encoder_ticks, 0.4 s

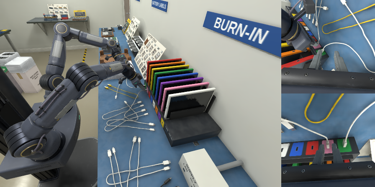R joints -29 62 16 63 -65 55 68, 632 116 56, 57 0 -82, 1 100 0, 19. L joints 49 28 46 90 4 52 14, 539 243 118, 35 -61 -71, -35 61 -71, 31. Torso joints 400. Base. Camera 432 -585 607, 20 74 -64, 97 -24 1
1715,2748,2229,2764,1309,2672,2825,19,2608,2364,2576,3072,2093,2638,2210,31,400,0,0,2048

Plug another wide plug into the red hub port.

1732,2675,2249,2866,1294,2662,2867,19,2607,2365,2575,3073,2092,2637,2211,28,401,0,0,2048
